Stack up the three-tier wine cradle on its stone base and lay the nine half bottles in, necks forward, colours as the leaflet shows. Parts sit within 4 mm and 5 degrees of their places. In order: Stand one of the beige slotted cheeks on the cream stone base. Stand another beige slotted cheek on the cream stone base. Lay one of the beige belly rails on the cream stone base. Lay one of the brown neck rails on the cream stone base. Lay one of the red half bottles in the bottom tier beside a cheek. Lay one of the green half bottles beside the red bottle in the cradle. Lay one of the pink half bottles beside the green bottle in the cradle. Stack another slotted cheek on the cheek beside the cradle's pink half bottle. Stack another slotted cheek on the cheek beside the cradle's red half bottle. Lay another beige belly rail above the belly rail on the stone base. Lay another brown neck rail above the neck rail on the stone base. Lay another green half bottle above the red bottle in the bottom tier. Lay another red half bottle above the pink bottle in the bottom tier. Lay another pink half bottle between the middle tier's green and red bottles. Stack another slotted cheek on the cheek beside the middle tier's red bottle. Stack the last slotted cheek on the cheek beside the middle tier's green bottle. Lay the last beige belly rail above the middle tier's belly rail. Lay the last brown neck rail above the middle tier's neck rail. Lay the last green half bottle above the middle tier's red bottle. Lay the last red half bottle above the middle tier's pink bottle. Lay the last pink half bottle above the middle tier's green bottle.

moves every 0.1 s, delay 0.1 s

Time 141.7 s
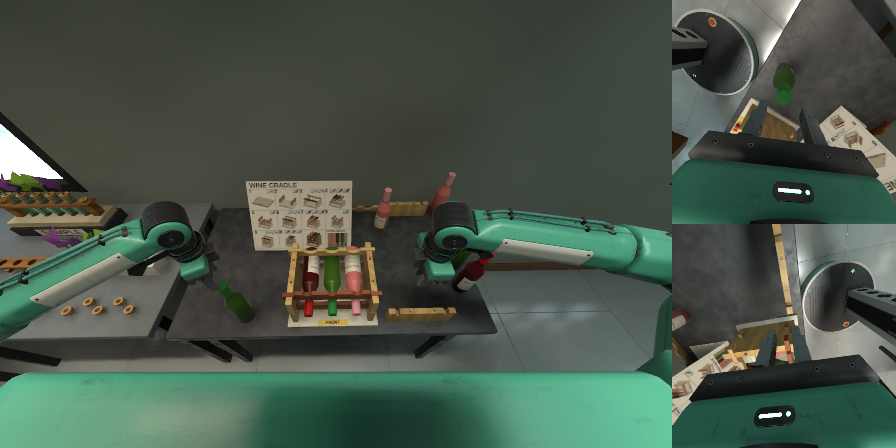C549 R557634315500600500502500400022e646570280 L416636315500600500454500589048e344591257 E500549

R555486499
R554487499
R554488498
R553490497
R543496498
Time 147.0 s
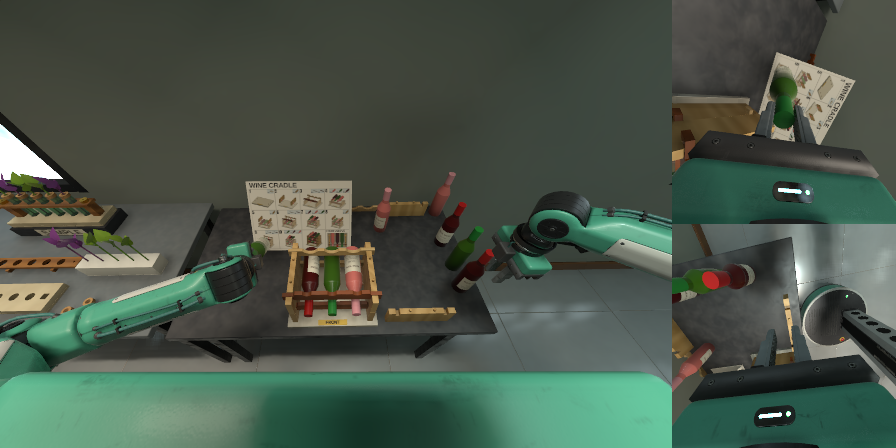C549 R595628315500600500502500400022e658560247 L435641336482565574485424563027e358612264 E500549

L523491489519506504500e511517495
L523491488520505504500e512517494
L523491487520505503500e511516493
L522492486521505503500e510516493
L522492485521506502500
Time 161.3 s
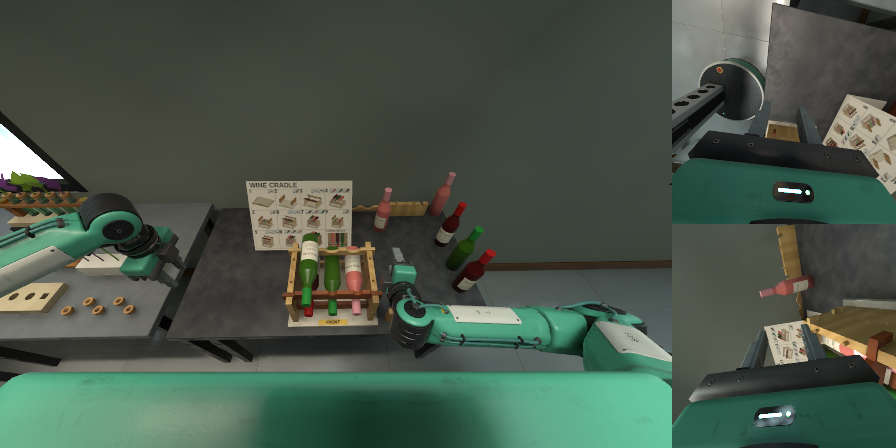C549 R541636335510544589495590456049e628614277 L396629313500600500498500600038e336571242 E500549

R539503520481505502500e524469497
R539503518481505503500e523469496
R539503516481506504500e521470495
R540502515481506504500e520470494
R541501513481506505500
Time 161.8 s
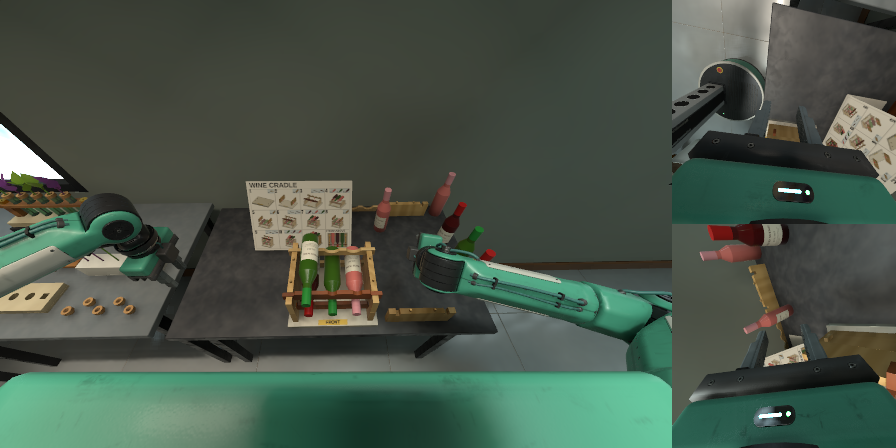C549 R561638345515572568485569429049e640598275 L396629313500600500498500600038e336571242 E500549

R541500510481505505500
R541499507481505505500
R541497503481505505500
R541496500482506506500
R542495498482506506500
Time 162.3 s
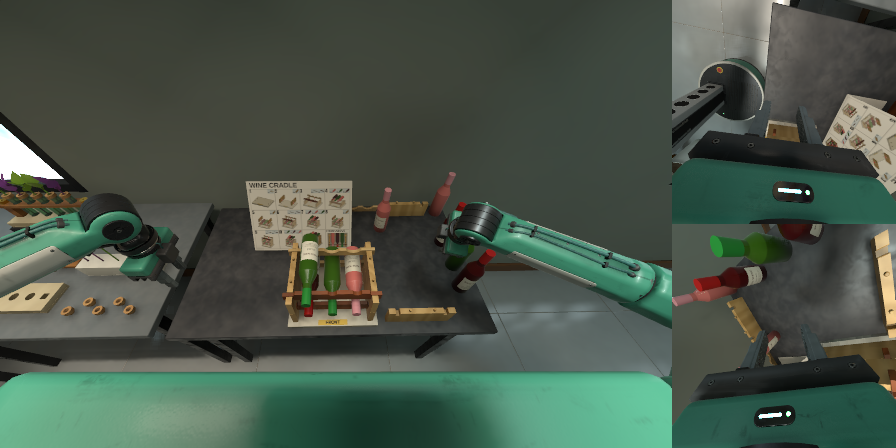C549 R582637349512591539473541413049e648585269 L396629313500600500498500600038e336571242 E500549

R543496495482505506500
R543495493482505507500
R543495492482506507500
R546494491484505506500
R547494492488504505500
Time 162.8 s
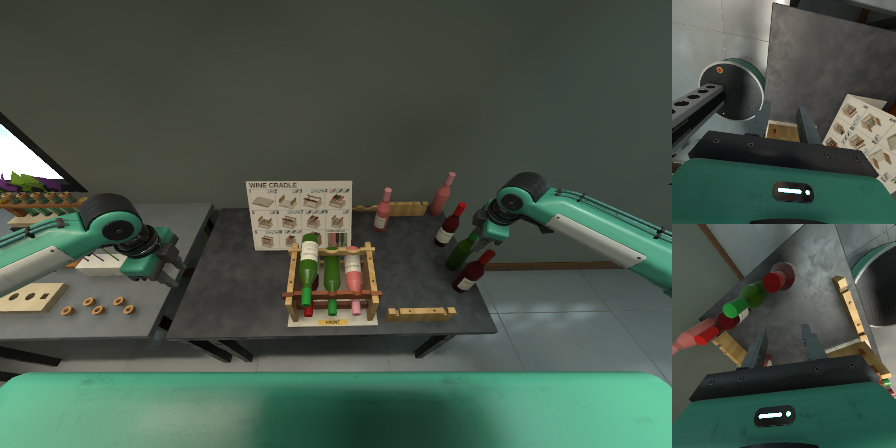C549 R604635346503600507461508408049e652577263 L396629313500600500498500600038e336571242 E500549

R538499493493502503500
R525505495497501502500
R512505497499500500500
hold
hold
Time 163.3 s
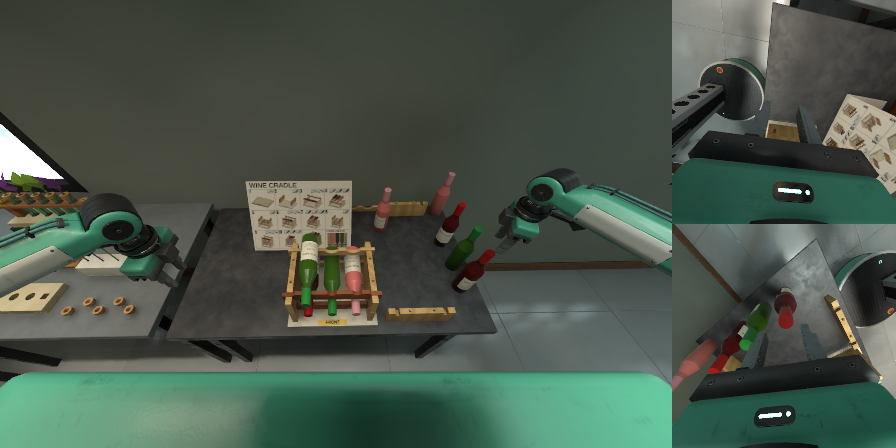C549 R616636344500600500459500409049e653575259 L396629313500600500498500600038e335571242 E500549

hold
hold
hold
R499499499
hold
R499499498
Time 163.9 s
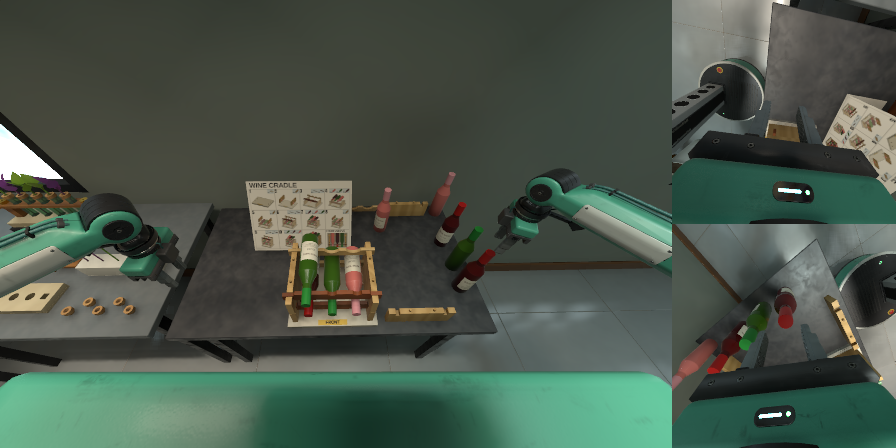C549 R616636344500600500459500409049e653575259 L396629313500600500498500600038e336571242 E500549

hold
hold
R500499499
R500506499
R500518498
R500528498
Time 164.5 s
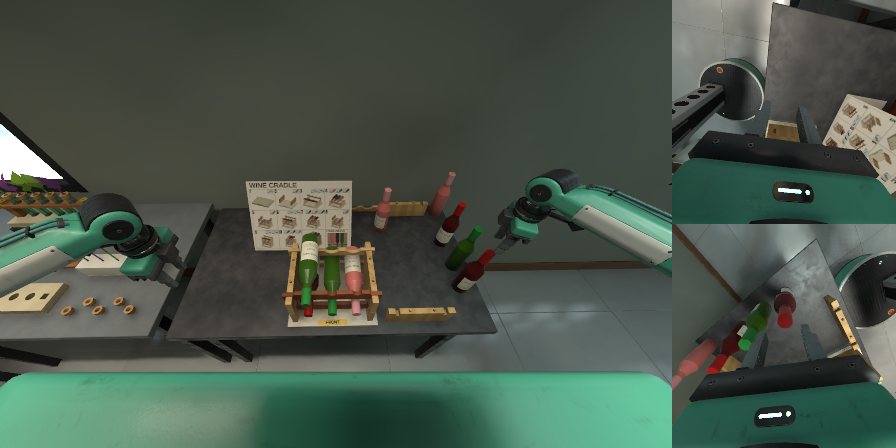C549 R616638344500600500459501409049e653575259 L396629313500600500498500600038e336571242 E500549

R500531498
R500528498
R500521498500501500500e498505503
R499513498e499502502
R500506499
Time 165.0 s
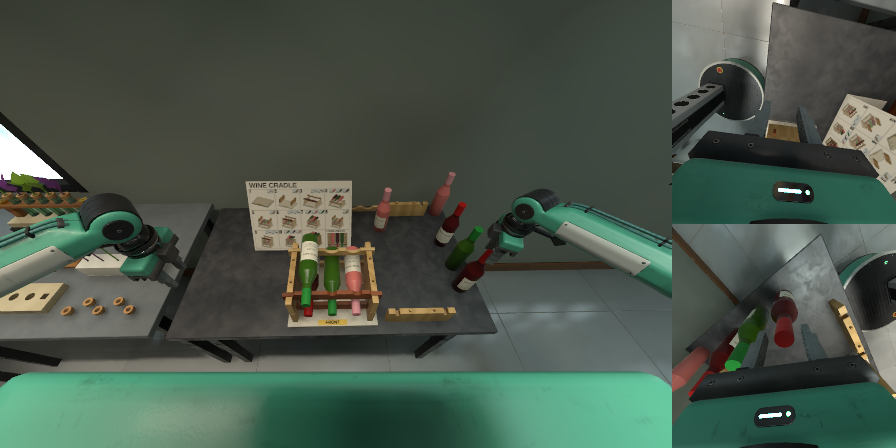C549 R616652344500600500459500409049e652579260 L396629313500600500498500600038e336571242 E500549

R500502499
hold
R500499499500500500460
R500499499500500500460
R500499499500500500460
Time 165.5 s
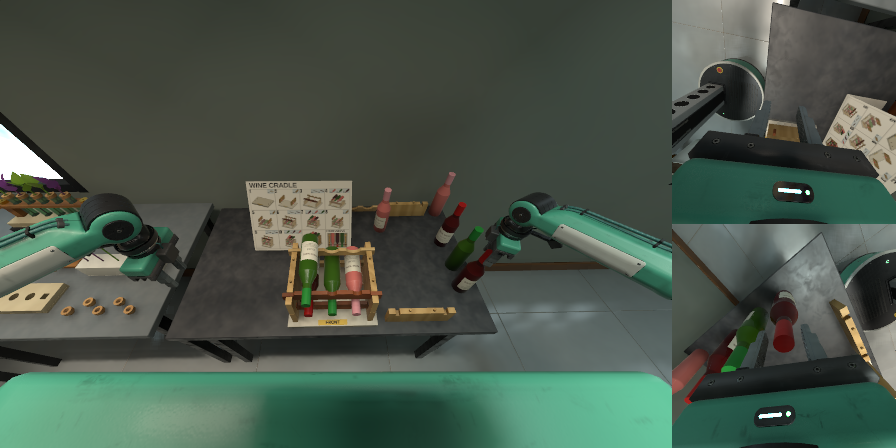C549 R616653344500600500459500409032e652579260 L396629313500600500498500600038e336571242 E500549

R500499499500500500474
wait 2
R497490499
R493481499501499500500
R479479502504499499500
R465482503507498497500
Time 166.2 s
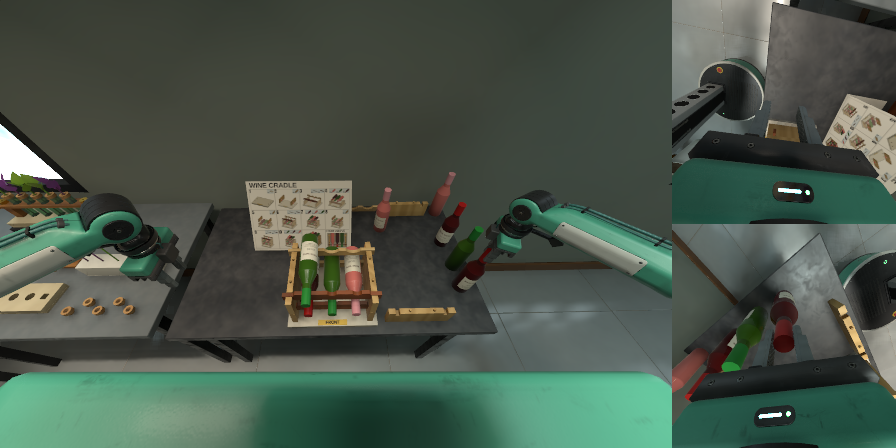C549 R614649343501600501459501409026e652578260 L396629313500600500498500600038e335571242 E500549

R456489505511496496500
R456494506515495495500
R458499504517495494500
R460499502516495494500
R462499498516495495500
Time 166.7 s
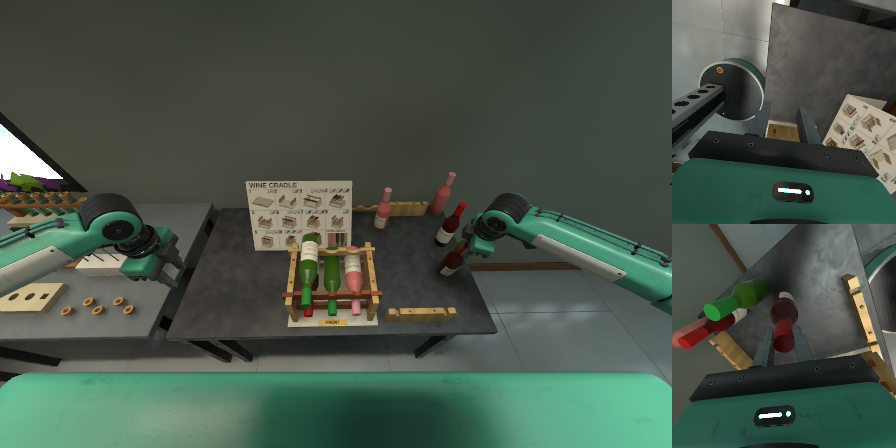C549 R593647346510596526467528410026e649584264 L396629313500600500498500600038e336571242 E500549

R461498496516494495500
R461498492517494496500
R461496491517495496500e490518509
R461495488517495496500e488520509
R462493487517494496500e486523508
